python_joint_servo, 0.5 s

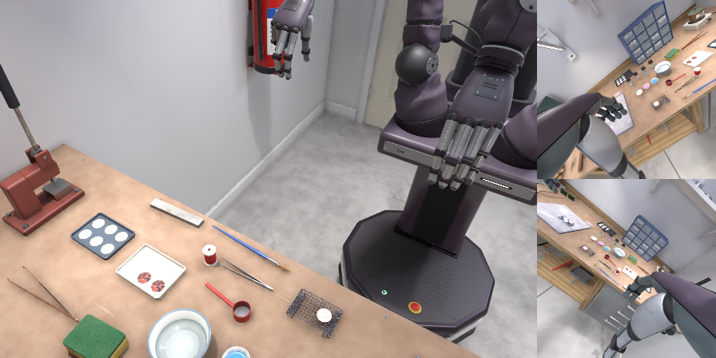R joints 22 -24 9 117 -6 46 -17, 398 -399 292, 0 0 -100, 100 0 0, 88, tips 15 -9 142, 24 94 141, 6 94 141, -9 32 70, -22 31 63. L joints -8 18 38 105 -61 59 69, 564 -8 296, 0 0 -100, -100 0 0, 114, tips 15 24 137, 21 -109 141, 4 -109 141, -13 -110 136, -28 -111 118. Torso joints 533. Camera 1172 20 719, -62 -40 -67, -54 84 0
right.servo_j([0.388, -0.427, 0.157, 2.046, -0.099, 0.811, -0.295])
right.gripper.move(0.088)
right.move_thumb(0.015, -0.009, 0.142)
right.move_index(0.024, 0.094, 0.141)
right.move_middle(0.006, 0.094, 0.141)
right.move_ring(-0.009, 0.032, 0.070)
right.move_little(-0.022, 0.031, 0.063)
left.servo_j([-0.143, 0.317, 0.663, 1.831, -1.057, 1.038, 1.204])
left.gripper.move(0.114)
left.move_thumb(0.015, 0.024, 0.137)
left.move_index(0.021, -0.109, 0.141)
left.move_middle(0.004, -0.109, 0.141)
left.move_ring(-0.013, -0.110, 0.136)
left.move_little(-0.028, -0.111, 0.118)
torso.move(0.533)

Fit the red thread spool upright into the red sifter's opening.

right.servo_j([0.431, -0.278, 0.250, 1.992, -0.195, 0.719, -0.150])
right.gripper.move(0.058)
right.move_thumb(0.015, 0.005, 0.140)
right.move_index(0.024, 0.077, 0.141)
right.move_middle(0.006, 0.077, 0.141)
right.move_ring(-0.008, 0.032, 0.070)
